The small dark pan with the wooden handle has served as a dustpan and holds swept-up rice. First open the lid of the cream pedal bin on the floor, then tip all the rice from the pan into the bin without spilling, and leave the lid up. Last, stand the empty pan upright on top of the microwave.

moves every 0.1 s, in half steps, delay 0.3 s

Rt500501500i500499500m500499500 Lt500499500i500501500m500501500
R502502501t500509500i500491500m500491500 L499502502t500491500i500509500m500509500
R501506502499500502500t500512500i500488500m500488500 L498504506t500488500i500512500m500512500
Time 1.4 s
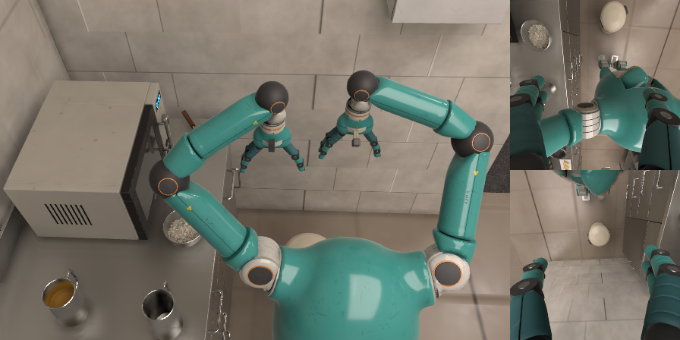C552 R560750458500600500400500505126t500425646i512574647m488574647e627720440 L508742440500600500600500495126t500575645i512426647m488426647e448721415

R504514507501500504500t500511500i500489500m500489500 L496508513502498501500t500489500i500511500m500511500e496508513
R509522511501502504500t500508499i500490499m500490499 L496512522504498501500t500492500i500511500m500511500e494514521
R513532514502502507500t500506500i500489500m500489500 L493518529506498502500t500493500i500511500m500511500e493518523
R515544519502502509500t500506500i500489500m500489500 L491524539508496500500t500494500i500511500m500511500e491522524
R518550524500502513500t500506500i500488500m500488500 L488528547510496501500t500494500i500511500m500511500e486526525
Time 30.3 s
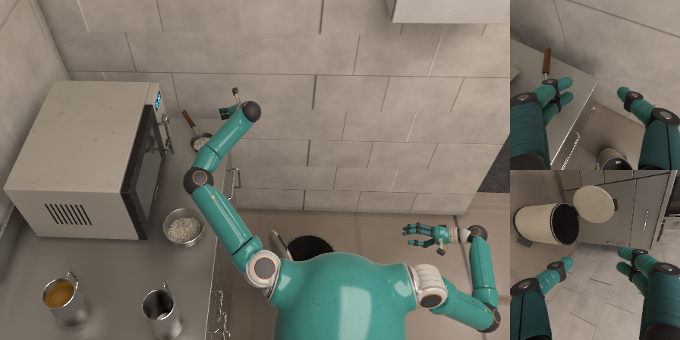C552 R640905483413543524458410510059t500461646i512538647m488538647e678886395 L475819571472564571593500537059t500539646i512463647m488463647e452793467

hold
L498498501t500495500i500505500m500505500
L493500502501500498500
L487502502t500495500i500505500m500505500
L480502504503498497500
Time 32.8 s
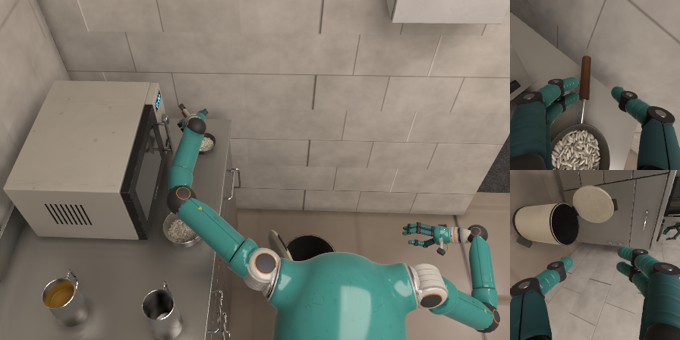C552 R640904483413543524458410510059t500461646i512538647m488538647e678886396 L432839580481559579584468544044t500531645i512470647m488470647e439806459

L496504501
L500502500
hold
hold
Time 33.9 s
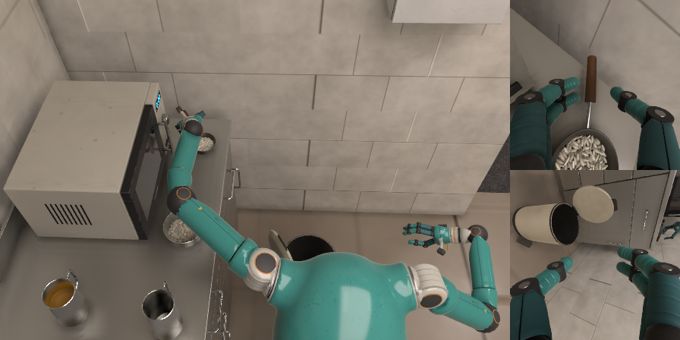C552 R640904483413543524458410510059t500461646i512538647m488538647e678886396 L430842581482559579583467544040t500529645i512472646m488472646e438808460

L499520510
L498520508501498498500
L498518508
L500514508
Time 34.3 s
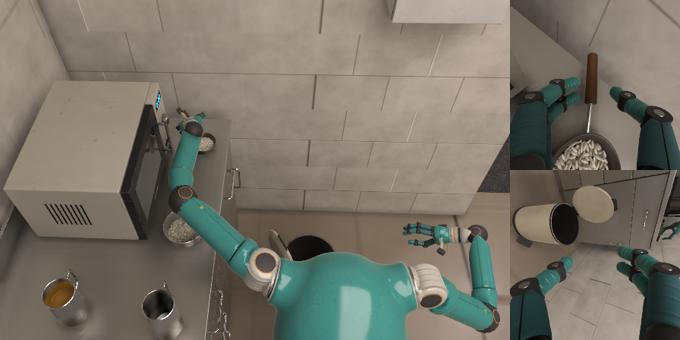C552 R640904483413543524458410510059t500461646i512538647m488538647e678886396 L430846583482559579583466545040t500529646i512472647m488472647e440810462

L500510506
L499508504
hold
L500502500
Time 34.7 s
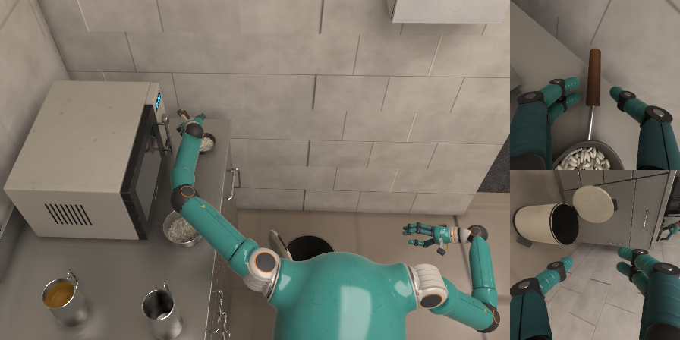C552 R640904483413543524458410510059t500461646i512538647m488538647e678886396 L430849584482559579582465545040t500529646i512472647m488472647e441811463

Lt500495500i500505500m500505500
Li500506500m500506500
Lt500495500i500506500m500506500
Lt500495500i500506500m500506500
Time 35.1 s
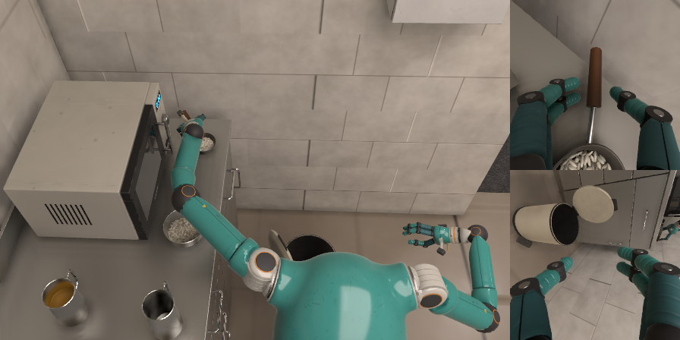C552 R640904483413543524458410510059t500461646i512538647m488538647e678886396 L430850585482559579582465545040t500529646i512472647m488472647e441812464

Lt500495500i500506500m500506500
Lt500495500i500506500m500506500
Lt500495500i500506500m500506500
Lt500495500i500506500m500506500
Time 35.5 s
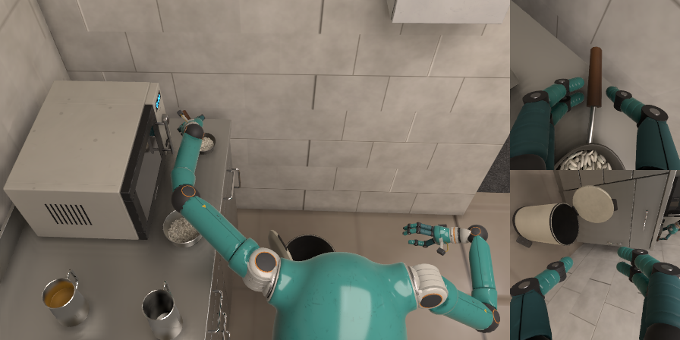C552 R640904483413543524458410510059t500461646i512538647m488538647e678886396 L430850585482559579582465545026t500522646i512479647m488479647e441812464

Lt500495500i500506500m500506500
Lt500500499i500501500m500503500
Lt500489495i500509496m500508496
Lt500479490i500516493m500515493
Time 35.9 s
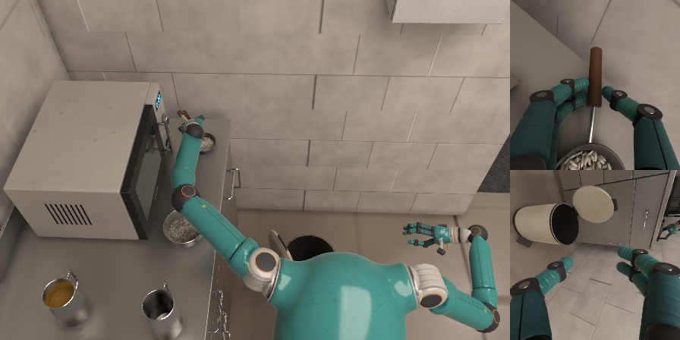C552 R640904483413543524458410510059t500461646i512538647m488538647e678886396 L430850585482559579582465545015t500517646i512485647m488485647e441812464

Lt500472485i500522489m500521489
Lt500473486i500521490m500520490
L500500500
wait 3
L500498500
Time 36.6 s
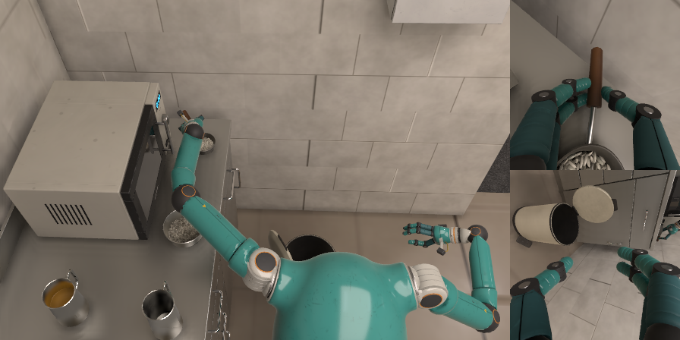C552 R640904483413543524458410510059t500461646i512538647m488538647e678886396 L430850585482559579582465545011t500515645i512487646m488488646e441812464

L500496500
L500492500
L501490498
L501486498
L502482499
L504480499
L504478499
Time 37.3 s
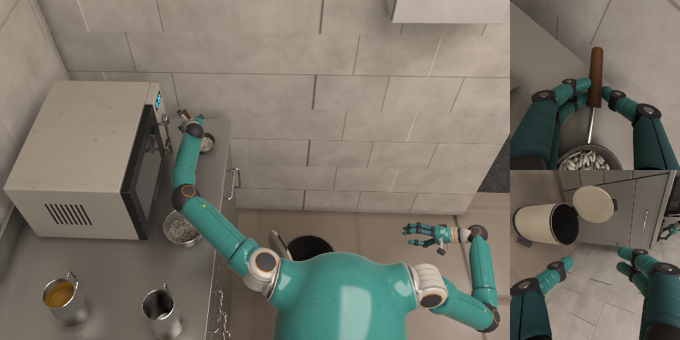C552 R640904483413543524458410510059t500461646i512538647m488538647e678886396 L430849585482559579582465545011t500515645i512487646m488487646e441811464

L507478498
L509478497
L509482497t500475487m500522489
L509484497
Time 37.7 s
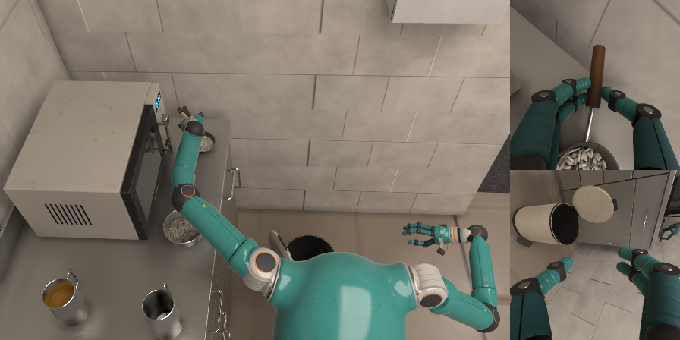C552 R640904483413543524458410510059t500461646i512538647m488538647e678886396 L430845585482558579582465545011t500515645i512487646m488487647e441810463

L509488497
L507490498
L505492497
hold
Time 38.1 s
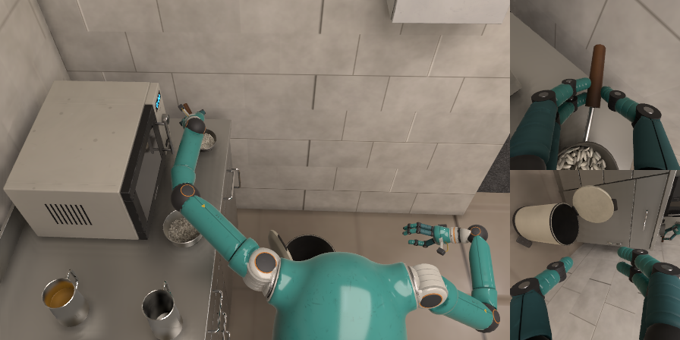C552 R640904483413543524458410510059t500461646i512538647m488538647e678886396 L433841584482558579582465545011t500515644i512487646m488487647e441808463

L501496498499500498500
hold
L501498498498500499500
hold
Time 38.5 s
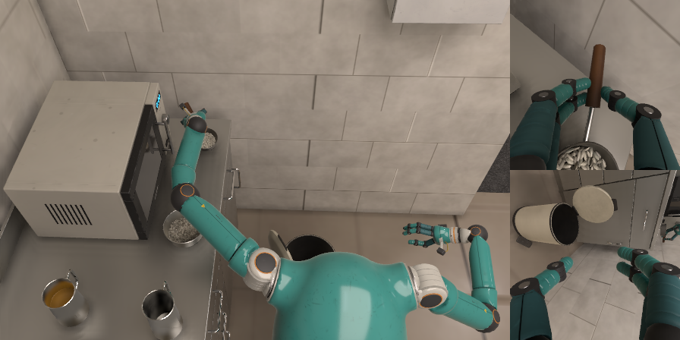C552 R640904483413543524458410510059t500461646i512538647m488538647e678886396 L433840584482558579582465545011t500515644i512487646m488487647e441808463

hold
hold
hold
hold
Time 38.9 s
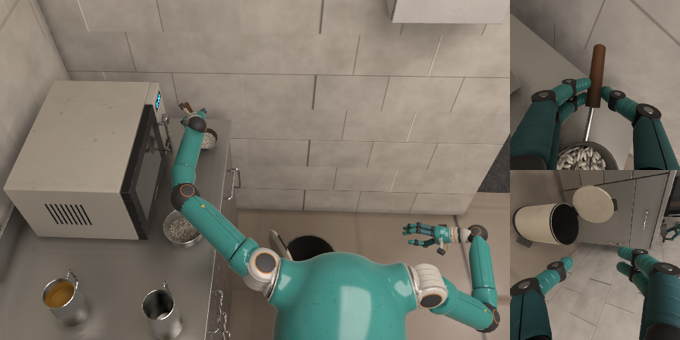C552 R640904483413543524458410510059t500461646i512538647m488538647e678886396 L433840584482559579582465545011t500515644i512487646m488487647e441808463

hold
hold
L502498501
L506498500t500475488m500523488
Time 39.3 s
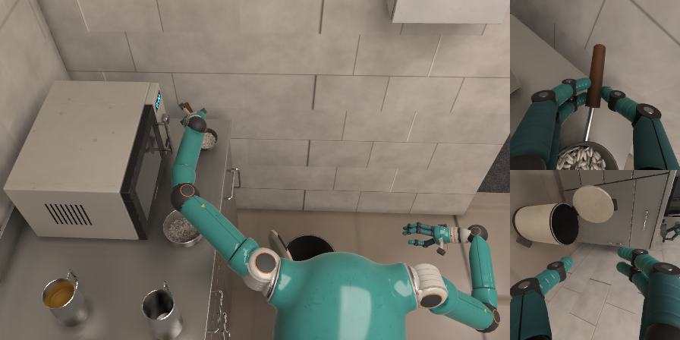C552 R640904483413543524458410510059t500461646i512538647m488538647e678886396 L433840584482559579582465545011t500515644i512487646m488487647e441808463

L511496499496502499500
L513492500
L516490501496502499500
L523490500494502498500
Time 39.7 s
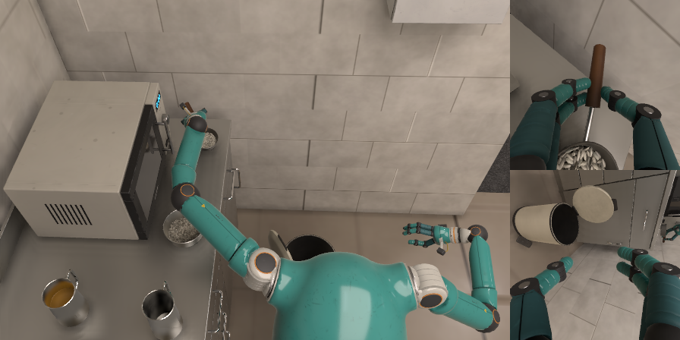C552 R640904483413543524458410510059t500461646i512538647m488538647e678886396 L434840584482559579582465545011t500515645i512487646m488487647e441808463

L527488502494504498500
L530486503492504498500
L537486503492504498500
L541486504493504496500e519484512
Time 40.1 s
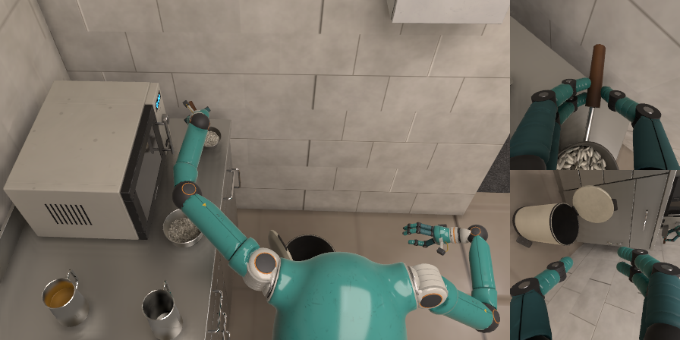C552 R640904483413543524458410510059t500461646i512538647m488538647e678886396 L438838584484561577583466544011t500515645i512487646m488487647e442807464

L545488503490506497500
L550490500492506498500
L559496499494508498500
L563498498496510499500
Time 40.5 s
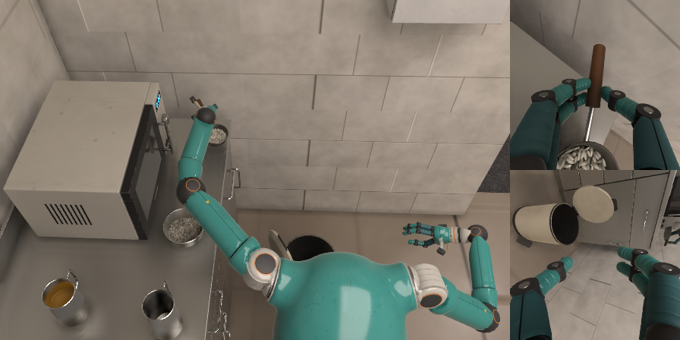C552 R640904483413543524458410510059t500461646i512538647m488538647e678886396 L447835585488566575584467543011t500515645i512487646m488487647e447804468

L568498497498512499500
L573498499498512499500
L578498498498512499500
L585498496498514499500
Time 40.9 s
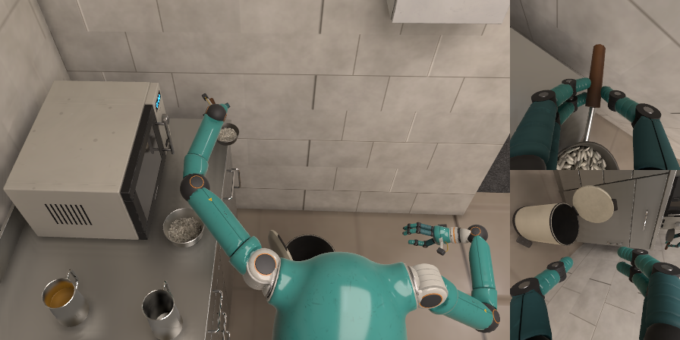C552 R640904483413543524458410510059t500461646i512538647m488538647e678886396 L461835585494567574587467537011t500515645i512487646m488487647e449803469

L590498493501516498500
L592498494501514498500
L591500496498514499500e527490514
L589498495498516499500t500476488i500520491m500524487e528490517
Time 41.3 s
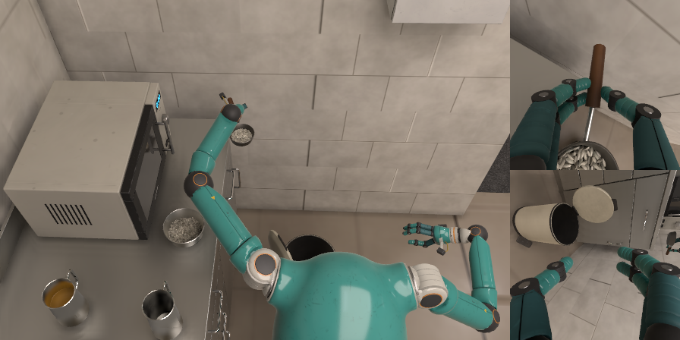C552 R640904483413543524458410510059t500461646i512538647m488538647e678886396 L476835585500567574590467530011t500515645i512487646m488487647e451803471

L588500493498516499500e526496516
L588504491498516499500e528496517
L593510490498516499500
L593512488498516499500
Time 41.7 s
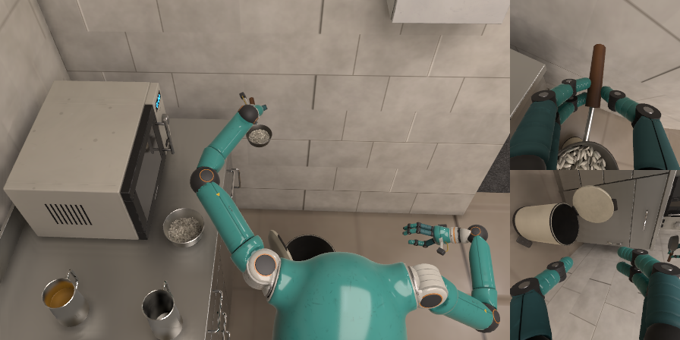C552 R640904483413543524458410510059t500461646i512538647m488538647e678886396 L496835584509567574592467519011t500515645i512486646m488487647e456802474

L589516487498516499500
L588520484500516500500
L589524482500516500500
L587526480498516499500
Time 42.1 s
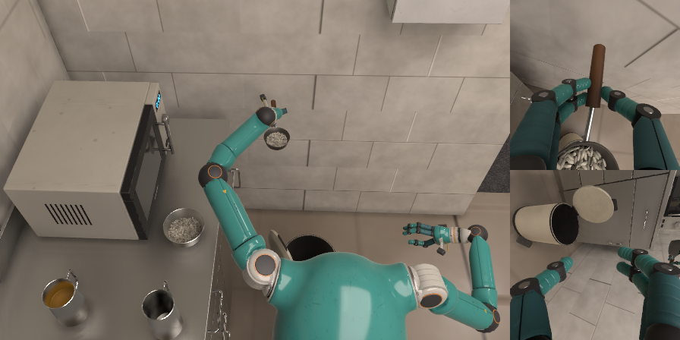C552 R640904483413543524458410510059t500461646i512538647m488538647e678886396 L518838581518567572594467507011t500515645i512487646m488487647e464802479

L582526478498516499500e531506515
L578528477498516499500e530504513
L576530477498516499500e530506513
L574532476498516499500
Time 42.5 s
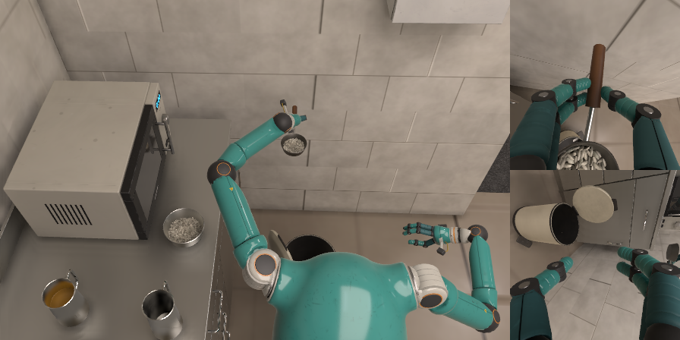C552 R640904483413543524458410510059t500461646i512538647m488538647e678886396 L537844577527567569594467496011t500515645i512487646m488487647e470804482

L568534474500516500500
L564538473500516500500
L562546468498514501500
L561550464498514499500
